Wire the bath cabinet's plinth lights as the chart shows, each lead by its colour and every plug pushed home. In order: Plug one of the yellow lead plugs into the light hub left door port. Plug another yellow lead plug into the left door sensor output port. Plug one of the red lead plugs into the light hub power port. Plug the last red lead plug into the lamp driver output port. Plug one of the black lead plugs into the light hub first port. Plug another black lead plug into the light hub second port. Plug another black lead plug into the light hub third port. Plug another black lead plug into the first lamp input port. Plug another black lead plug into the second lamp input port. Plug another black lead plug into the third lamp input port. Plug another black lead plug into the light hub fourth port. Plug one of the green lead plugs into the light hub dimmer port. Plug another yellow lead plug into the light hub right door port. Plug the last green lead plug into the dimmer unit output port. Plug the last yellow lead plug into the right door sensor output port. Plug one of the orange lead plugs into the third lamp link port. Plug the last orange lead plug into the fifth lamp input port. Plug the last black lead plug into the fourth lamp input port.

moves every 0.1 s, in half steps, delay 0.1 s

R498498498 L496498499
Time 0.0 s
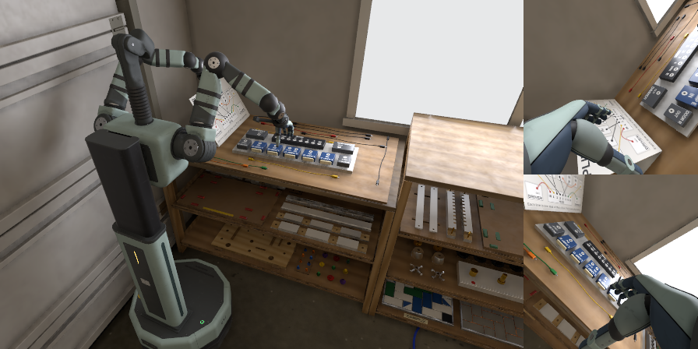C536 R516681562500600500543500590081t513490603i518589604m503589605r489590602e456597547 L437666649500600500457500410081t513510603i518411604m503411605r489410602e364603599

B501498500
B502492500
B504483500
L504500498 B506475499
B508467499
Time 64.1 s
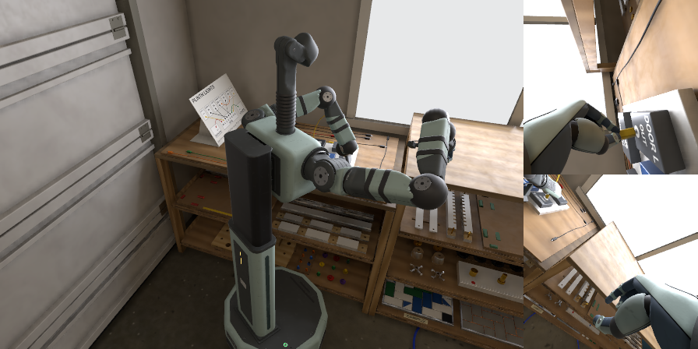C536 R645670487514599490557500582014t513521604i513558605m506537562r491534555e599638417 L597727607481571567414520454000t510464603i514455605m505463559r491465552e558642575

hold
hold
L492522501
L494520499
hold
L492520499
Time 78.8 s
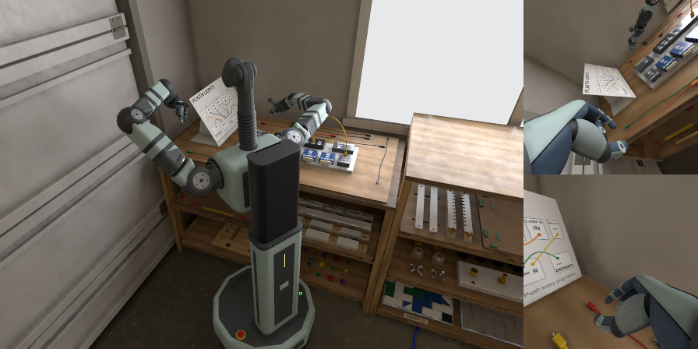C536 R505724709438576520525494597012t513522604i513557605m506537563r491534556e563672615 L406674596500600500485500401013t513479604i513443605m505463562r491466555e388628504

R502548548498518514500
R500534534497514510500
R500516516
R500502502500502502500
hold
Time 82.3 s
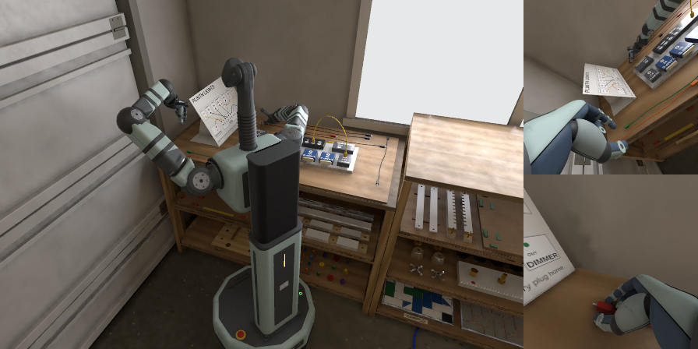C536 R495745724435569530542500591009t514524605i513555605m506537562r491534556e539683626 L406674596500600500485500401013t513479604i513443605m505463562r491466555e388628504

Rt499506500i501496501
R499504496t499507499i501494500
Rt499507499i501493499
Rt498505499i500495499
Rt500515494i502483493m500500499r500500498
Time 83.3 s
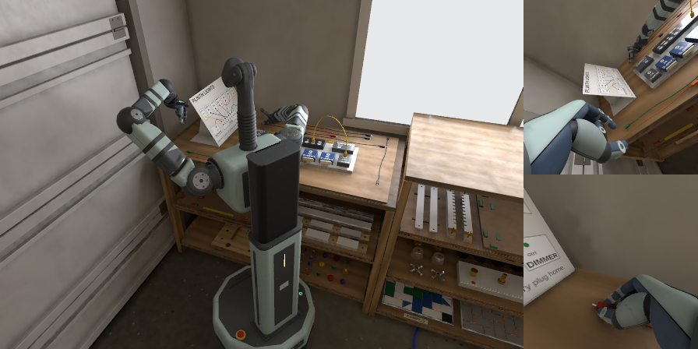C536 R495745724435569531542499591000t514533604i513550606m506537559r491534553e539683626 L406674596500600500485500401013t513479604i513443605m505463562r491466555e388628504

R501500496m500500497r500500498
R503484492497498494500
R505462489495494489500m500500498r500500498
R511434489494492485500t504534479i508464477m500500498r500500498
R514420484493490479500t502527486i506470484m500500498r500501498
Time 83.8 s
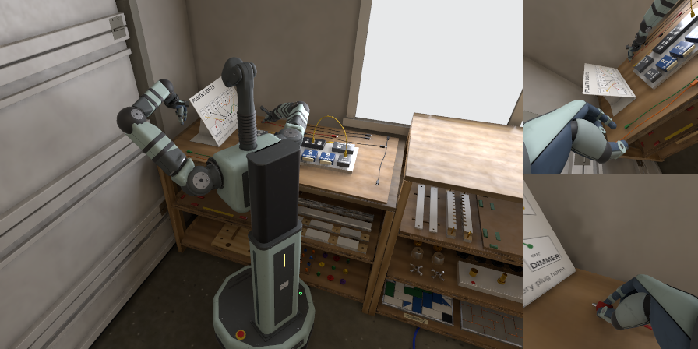C536 R496741723438573527539500592000t514532604i513550606m506537555r491534550e541680625 L406674596500600500485500401013t513479604i513443605m505463562r491466555e388628504

R511416478491488475500t501520491i505477489m500500498r500501498
R511418476491484473500t501523489i505474487m500501498r500501498
R511430478497480476500t502527486i506471484
R512438482501474480500t503531483i507468481r500501499
R514442482503472479500t502525488i505473486r500501499
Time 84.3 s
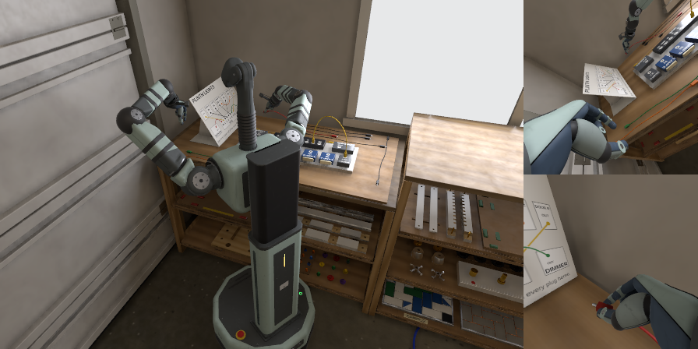C536 R500721718452587515525497597000t514532604i513550606m506538552r491535547e543665623 L406674596500600500485500401013t513479604i513443605m505463562r491466555e388628504

R512442480506472481500t501518492i504480491r500501499
R507442479506472481500
R507444479506472481500
R505444479506472481500e501476492
R507446477505472479500
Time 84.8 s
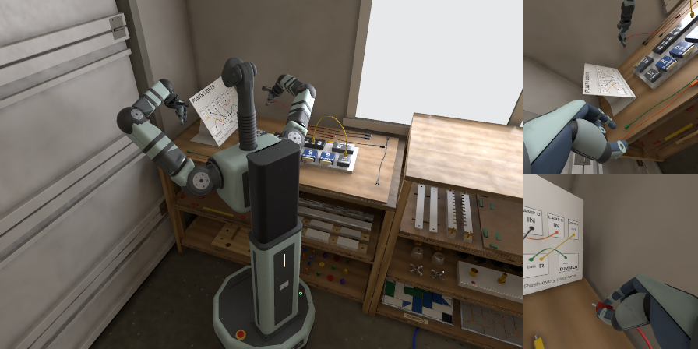C536 R503707713465593508498490600000t514531604i513550605m506538552r491536546e546656619 L406674596500600500485500401013t513479604i513443605m505463562r491466555e388628504

R507448477505474479500
R507452475504474481500
R505454473504472481500
R505458473506472481500
R507460473505472479500
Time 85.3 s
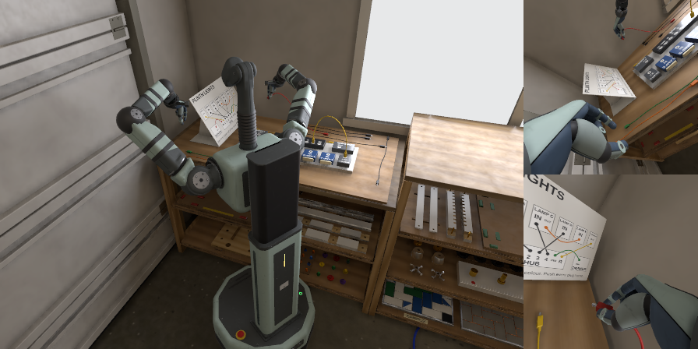C536 R505693707483598506468489594000t514531604i513550605m506538552r491536546e546647615 L406674596500600500485500401013t513479604i513443605m505463562r491466555e388627504

R505462473505472479500
R503466473506472481500
R502472471504472481500
R504478471504472481500
R502480469504472481500
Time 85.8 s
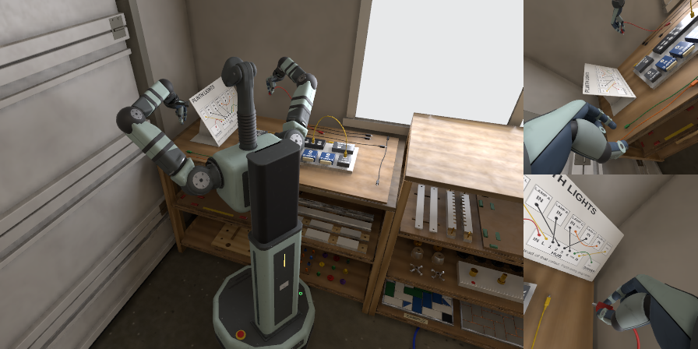C536 R507686701498600507446493584000t514531604i513550605m506538552r491536546e545641612 L406674596500600500485500401013t513479604i513443605m505463562r491466555e388627504

R498484472504474481500
R499488476504478483500
R499492480504482485500
R500496486503486490500
hold
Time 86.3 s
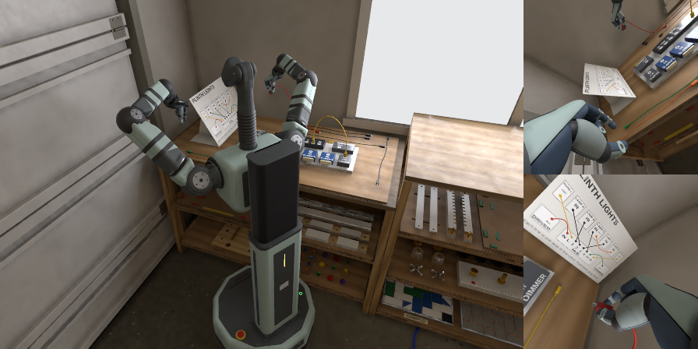C536 R507683695511599512429499570000t514531604i513550605m506538552r491536546e545637608 L406674596500600500485500401013t513479604i513443605m505463562r491466555e388627504

hold
R499498496500500500500
hold
hold
B500500494
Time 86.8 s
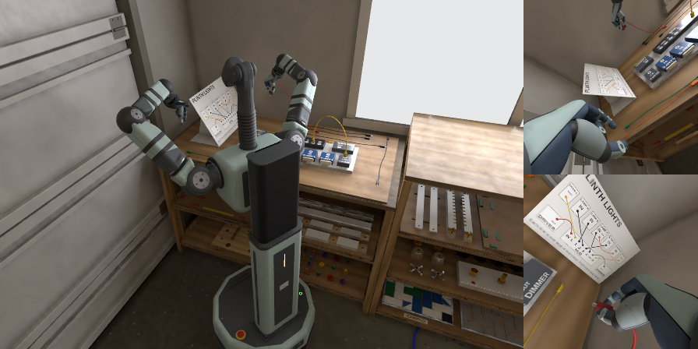C536 R508683695512599512427500569000t514531604i513550605m506538552r491536546e545636608 L406674596500600500485500401013t513479604i513443605m505463562r491466555e388627504

B500500482
B500500466
B500500452
B500500441
B500500432
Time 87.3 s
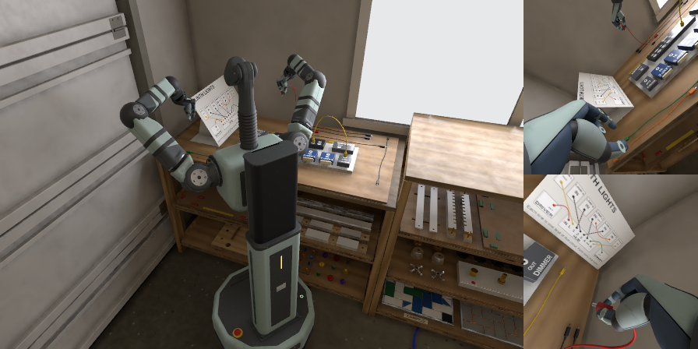C536 R528683692513599511436500576000t514531604i513550605m506538552r491536546e553636602 L417674605500600500474500404013t513479604i513443605m505463562r491466555e388627513

B500500429
B500500427
B500500431
B500500437
B500500447
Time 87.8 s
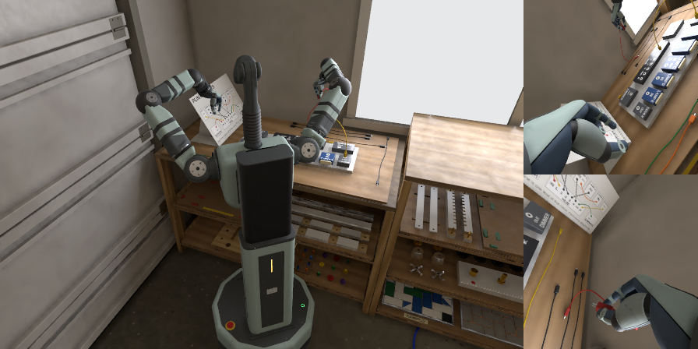C536 R575683676515599507457500590000t514531604i513550605m506538552r491536546e576636583 L444674620500600500450500414013t513479604i513443605m505463562r491466555e393627539

B500500460
B500500475
hold
hold
B500500500
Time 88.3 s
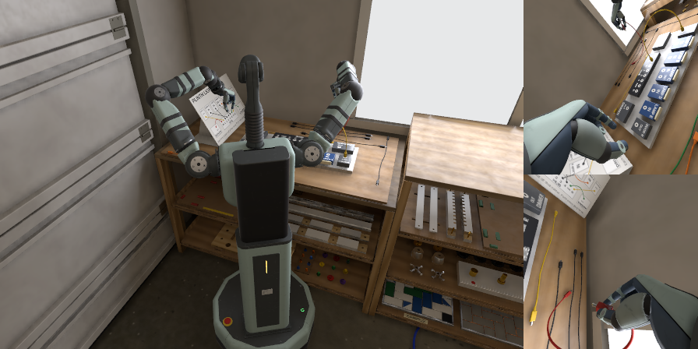C536 R592683666516599505467500594000t514531604i513550605m506538552r491536546e584636571 L456674624500600500441500419013t513479604i513443605m505463562r491466555e397627551

hold
hold
hold
hold
hold
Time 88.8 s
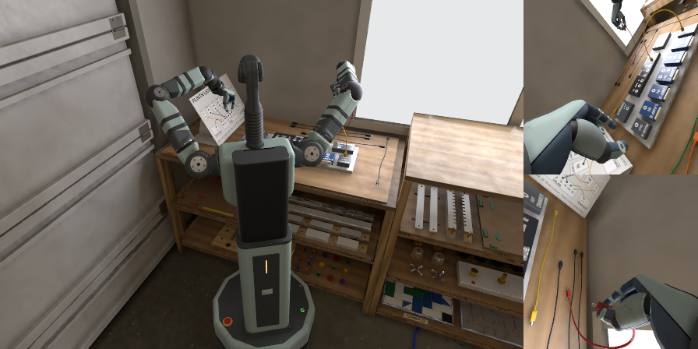C536 R592683666516599505467500594000t514531604i513550605m506538552r491536546e584636571 L456674625500600500441500419013t513479604i513443605m505463562r491466555e397627551

hold
hold
hold
hold
hold
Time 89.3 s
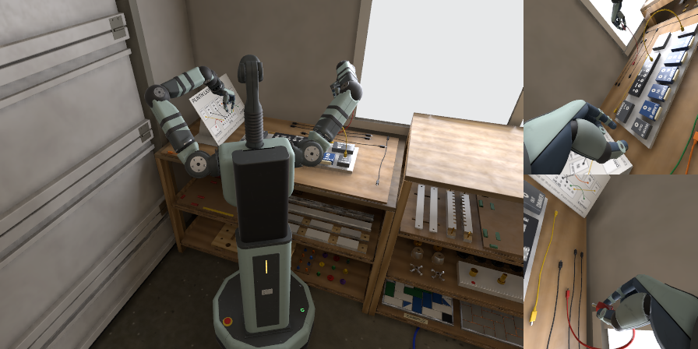C536 R592683666516599505467500594000t514531604i513550605m506538552r491536546e584636571 L456674625500600500441500419013t513479604i513443605m505463562r491466555e397627551

hold
hold
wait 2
R498498496502494498500
R496498497506488497500
R494500497507482495500
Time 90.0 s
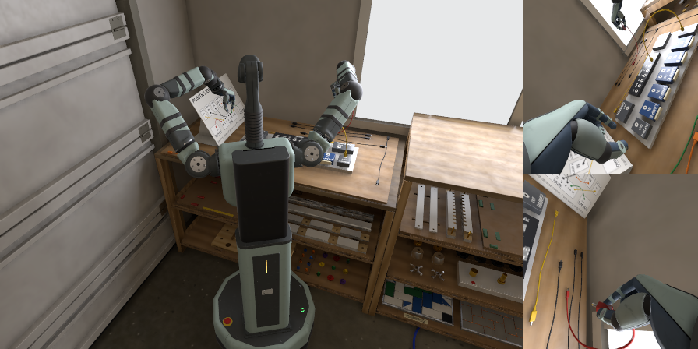C536 R592683666516598506466500594000t514531604i513550605m506538552r491536546e585636571 L456674625500600500441500419013t513479604i513443605m505463562r491466555e397627551

R493502495509476495500
R493502495509472493500
R493502493511470493500
R493504493511470493500
R493508493513470492500
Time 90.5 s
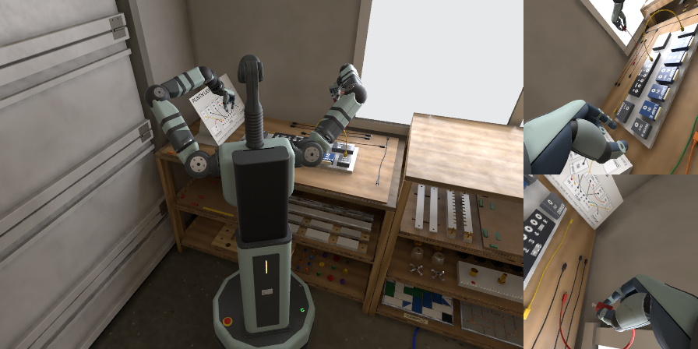C536 R590684666519597518446495584000t514531604i513550605m506538552r491536546e589638568 L456674625500600500441500419013t513479604i513443605m505463562r491466555e397627551

R493510493511470493500
R493510493511470493500
R491512491511468491500
R491514489511468491500
R493514489511470493500
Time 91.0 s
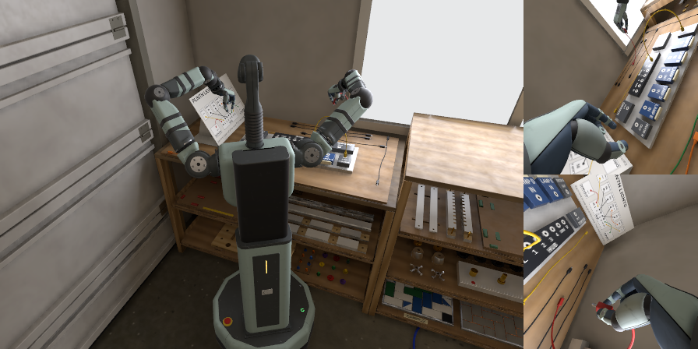C536 R589687665519592533424492564000t514531604i513550605m506538552r491536546e594641564 L456674625500600500441500419013t513479604i513443605m505463562r491466555e397627551

R493516489511470493500
R491518489511470493500
R491518489511470493500
R491520489511470493500
R491522489511470493500
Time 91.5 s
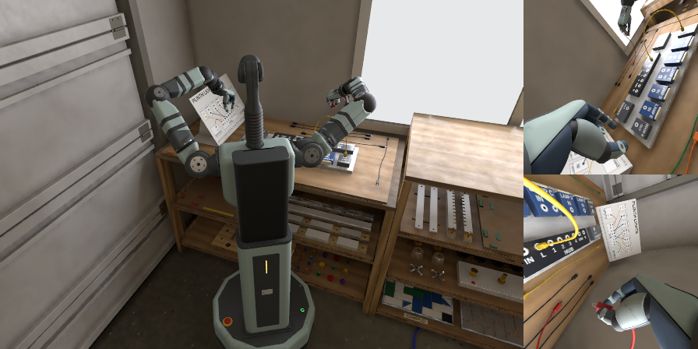C536 R587692663514587547408493540000t514531604i513550605m506538552r491536546e597644562 L456674625500600500441500419013t513479604i513443605m505463562r491466555e397627551

R490524487511470493500
R490524485511470493500
R490524485511470493500
R490524483511470493500
R491536479511468495500
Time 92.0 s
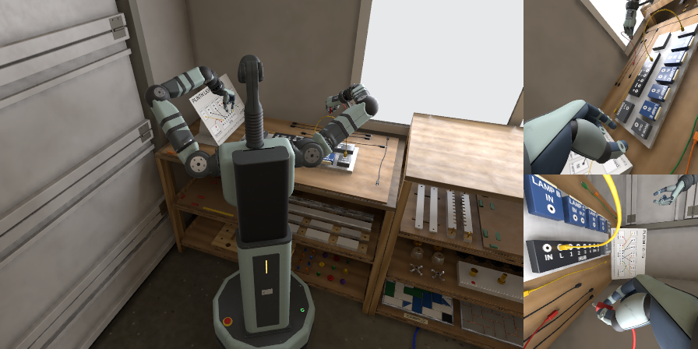C536 R584698661505581559401498512000t514531604i513550605m506538552r491536546e599648562 L456674625500600500441500419013t513479604i513443605m505463562r491466555e397627551

R489546475510468501500
R486562468508468503500e520540499
R481570460508470503500
R476568455508474501500
R472562453508478501500
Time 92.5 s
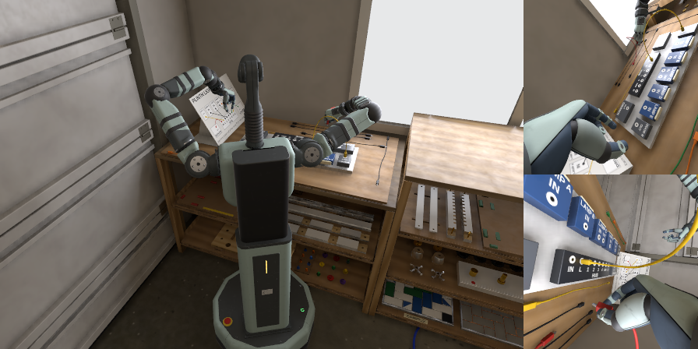C536 R581712654487575565401498483000t514531604i513550605m506538552r491536546e604655561 L456674625500600500441500419013t513479604i513443605m505463562r491466555e397627551

R466550454504488501500e505504491
R464544452500496500500e497488492
R464530458e493480495
R472520469
R484508482e496490502
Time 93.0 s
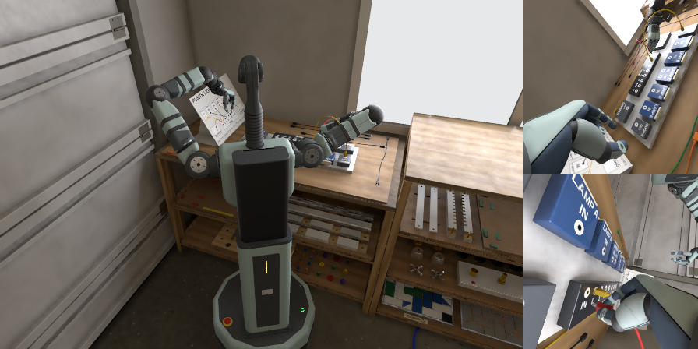C536 R571726642481573566404499473000t514531604i513550605m506538552r491536546e605655558 L456674624500600500441500419013t513479604i513443605m505463562r491466555e397627551

R495502493t502518493
hold
hold
hold
hold
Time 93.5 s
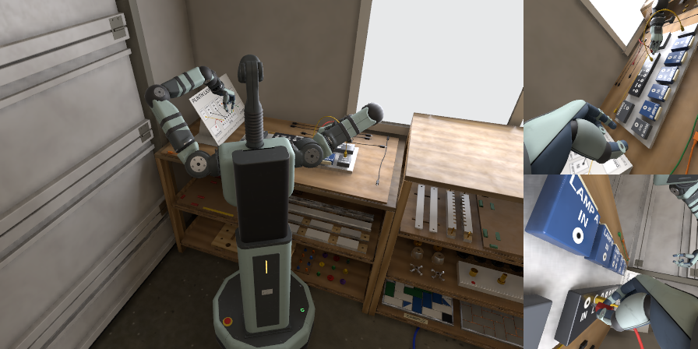C536 R570728641480573566404499473001t514531604i513549605m506538552r491536546e604654558 L456674625500600500441500419013t513479604i513443605m505463562r491466555e397627551

hold
R499498496
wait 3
R500498498502500500500
R499500496504500501500e499498504
R499502496506500501500
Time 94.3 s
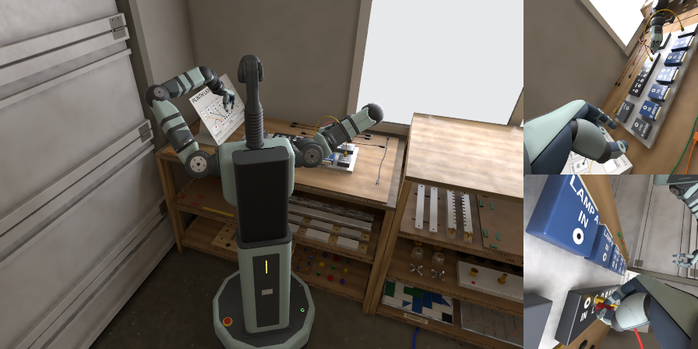C536 R570728641480573566404499473001t514530604i513549605m506538552r491536546e604654558 L456674625500600500441500419013t513479604i513443605m505463562r491466555e397627551

R499504496506500501500
R499504496504500501500e497504506
R499506496504500501500
R498510496e495502511
R497508494
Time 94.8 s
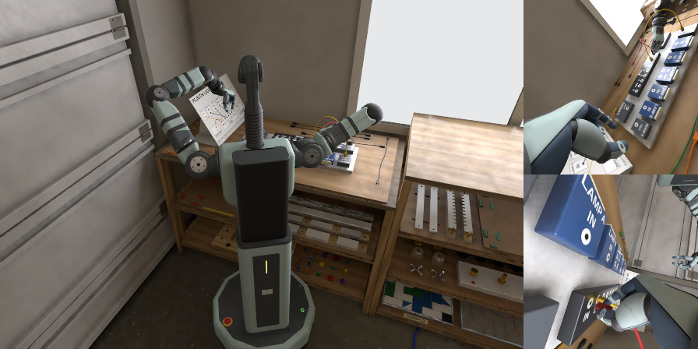C536 R571729641480569569404499473001t514530604i513549605m506538552r491536546e604654559 L456674625500600500441500419013t513479604i513443605m505463562r491466555e397628551

R499504496
hold
hold
hold
R498502498e495498511
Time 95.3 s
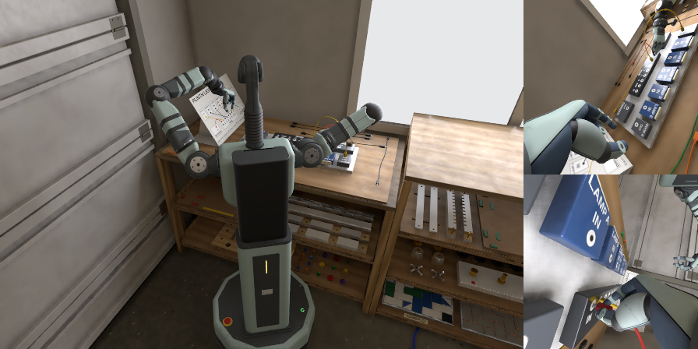C536 R570730641479569569404499473001t514530604i513549605m506538552r491536546e604654560 L456674624500600500441500419013t513479604i513443605m505463562r491466555e397627551

Rt502524490i504477489
R500504498t503527487i506474486e494496513
Rt504531484i506470483
R500504498t505534481i507467480e494500513
R500504498t505536478i508465477
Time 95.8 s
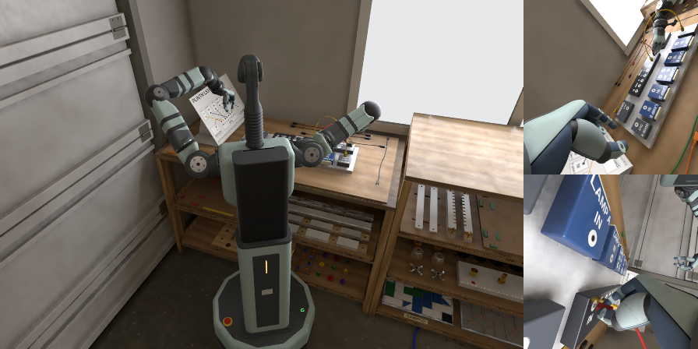C536 R570731641479569569404499473000t514531604i513549605m506538552r491536546e603653561 L456674624500600500441500419013t513479604i513443605m505463562r491466555e397627551

R500504498t506538476i509463475
hold
hold
R500504498e495500511
hold
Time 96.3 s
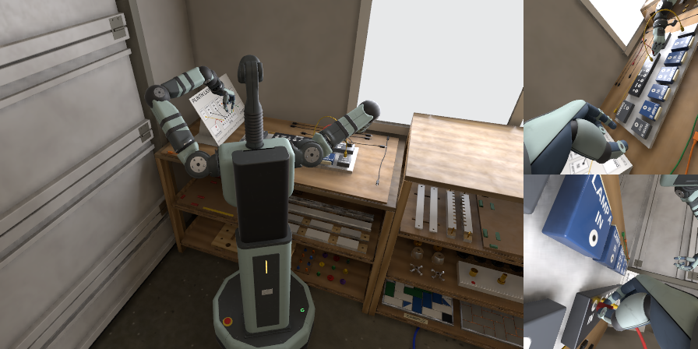C536 R570731641479569570404498473000t514532604i513549605m506538552r491536546e602653563 L456674624500600500441500419013t513479604i513443605m505463562r491466555e397627551

R500504498e494498513
R502504498
Rt505536477
hold
R500504498
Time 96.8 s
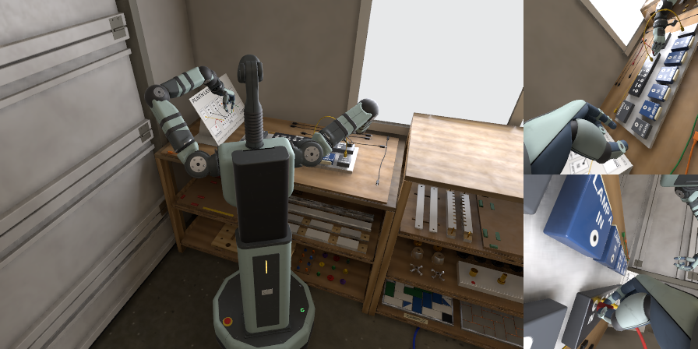C536 R570731641479569570404499473000t514532604i513550605m506538552r491536546e601652564 L456674624500600500441500419013t513479604i513443605m505463562r491466555e397627551

hold
hold
R500506498
hold
R500508498
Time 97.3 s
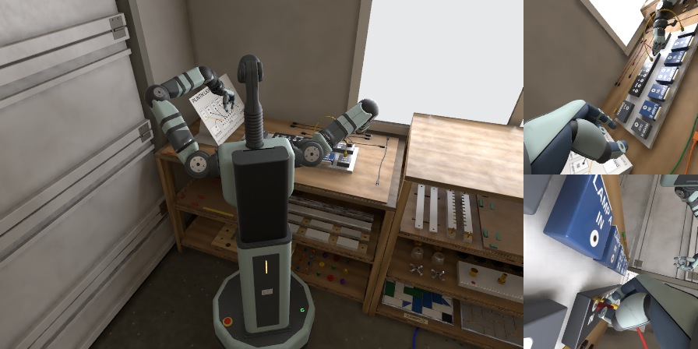C536 R570731641479569570404499473000t513532604i513550605m506538552r491536546e601652564 L456674624500600500441500419013t513479604i513443605m505463562r491466555e397627551

R499510496
hold
R500508498
hold
hold
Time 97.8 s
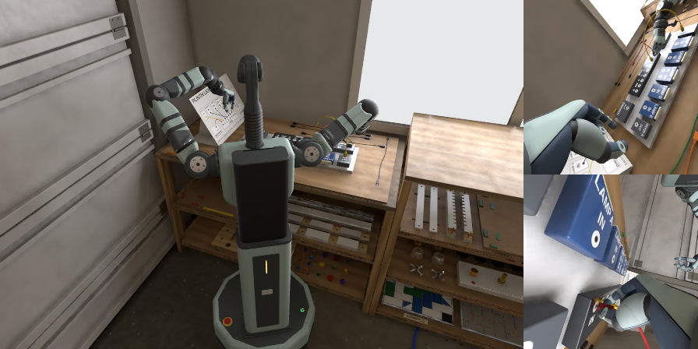C536 R570732641479568570404499473000t512533604i513550606m506538552r491536546e601652564 L456674624500600500441500419013t513479604i513443605m505463562r491466555e397627552

hold
Rt508535478i509462474
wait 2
R502508498498500500500
R504508498498500502500
R506508497
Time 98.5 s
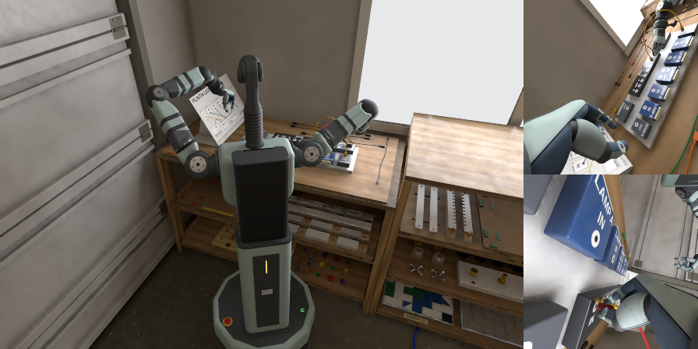C536 R570732641479569570404498473000t512533604i513550605m506538552r491536546e601652564 L456674624500600500441500419013t513479604i513443605m505463562r491466555e397627552

R506508499498500502500
hold
R506506499
R506506499498502500500
hold
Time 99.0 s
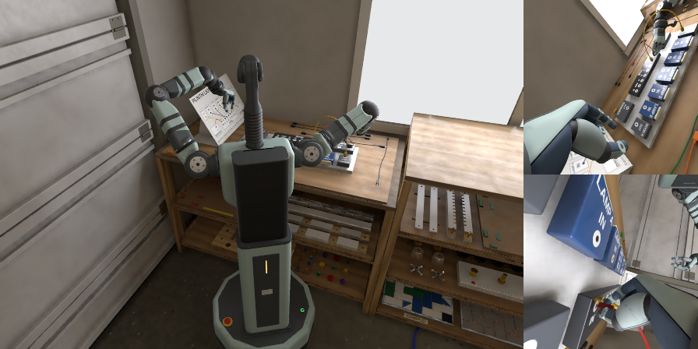C536 R571732641477568569404496472000t513533604i513550606m506538552r491536546e602654564 L456674624500600500441500419013t513479604i513443605m505463562r491466555e397627552

hold
hold
R500502498499500496500t506529484i507467481
R496498499499500494500t502512496i502486495
R496498499t499500500i500501500
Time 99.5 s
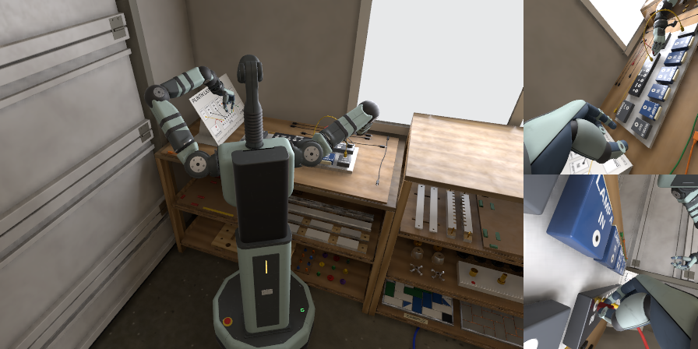C536 R571732641477568569404496472000t513533604i513550606m506538552r491536546e602654564 L456674624500600500441500419013t513479604i513443605m505463562r491466555e397627551

R498496498t499500500
R496488499502500498500t500500499i500501500e491488505
R494476499t500500499i500500499
R494468499t500498499i500502499e486478504
R496470499t500497500i500504500
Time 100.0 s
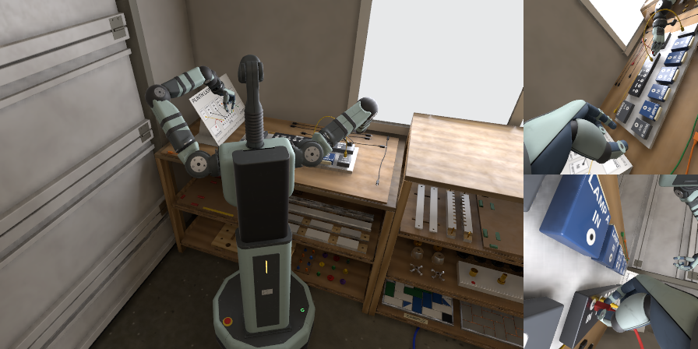C536 R570729641479569569404499473003t513530604i513553606m506538552r491536546e600650564 L457674625500600500441500419013t513479604i513443605m505463562r491466555e397627551

R498482500t500497499
Rt500496500i500501500m500499503r500499503
R500498498t500497501i500498500m500498506r500499504
Rm500499507r500499504
Rm499500508r500499507
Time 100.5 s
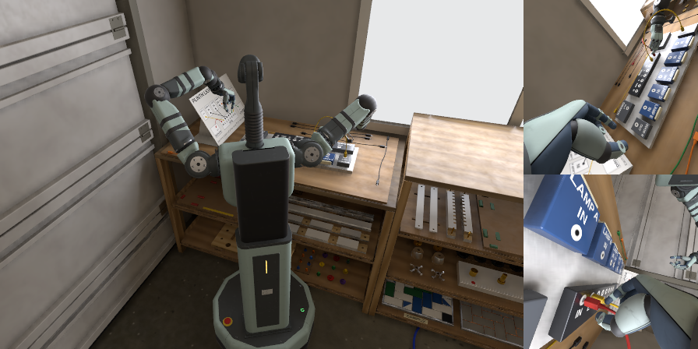C536 R570726641479569569404499472008t513525604i513555605m506536556r491535549e598647564 L456674625500600500441500419013t513479604i513443605m505463562r491466555e397627551

R498498500t500503500i500496500r500499506
Rt500505500i501494500
Rm500500501
Rt500504500i501494500
R500502498t499504500i500494500
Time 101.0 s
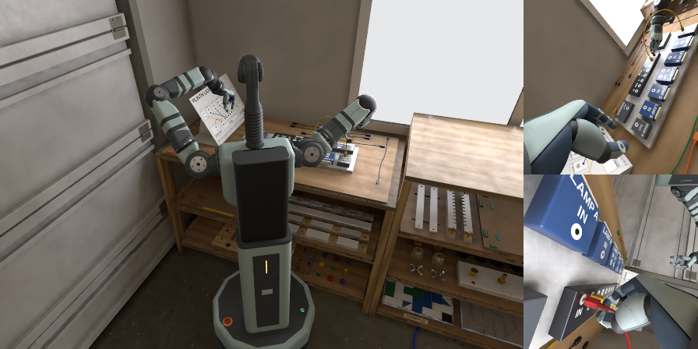C536 R570726642479569569404499472002t513528604i514550606m505537563r491534556e598648564 L456674625500600500441500419013t513479604i513443605m505463562r491466555e397627551

R500504498t499504500i500494499
R498506498t500505500i500497499
R498508498t502508497i502490496m500500499r500500499
R498510496t504523489i505476488m500500497r500500498
R499512496t506535478i508463476
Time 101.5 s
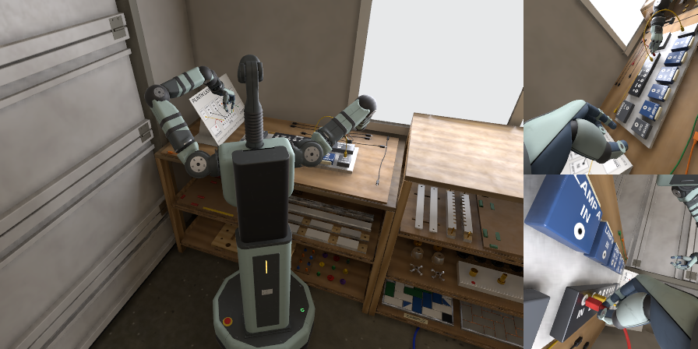C536 R570727642479569570404499472000t512532605i514545606m505537562r491534556e598648565 L456674624500600500441500419013t513479604i513443605m505463562r491466555e397627551

R501514496t507536476i509462473m500500497r500500498
R503516494t507533478i508466474m500500497r500500498
Rt508527482i507472477r500500498
Rm500500497r500500498
R509516493r500500498
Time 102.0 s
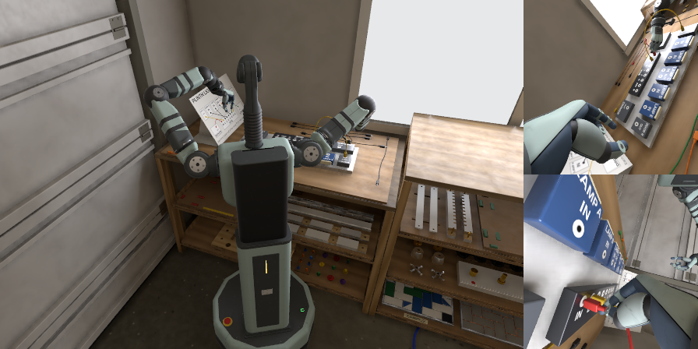C536 R568727642478568570404499472000t510543600i516534602m505537558r491534552e598649565 L456674624500600500441500419013t513479604i513443605m505463562r491466555e397627551

Rt508525483m500500498r500500498
Rm500500498r500500498
Rm500500498r500501498
Rm500500498r500501498
R505512493i506475479m500501498r500501498
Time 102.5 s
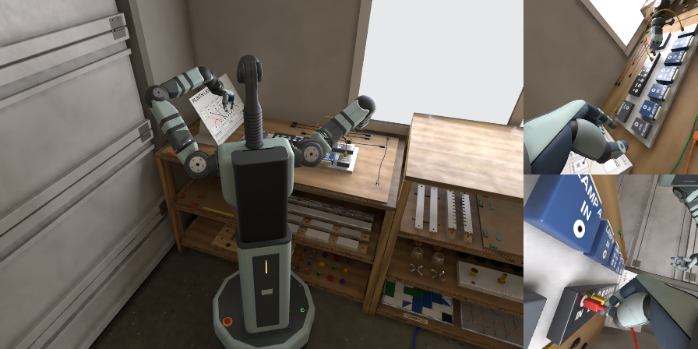C536 R569727642478567571404499472000t510543600i516533601m505537555r491534549e598649565 L456674624500600500441500419013t513479604i513443605m505463562r491466555e397627551

R503506496
R501500496r500501499
R499496496
R499494494
hold
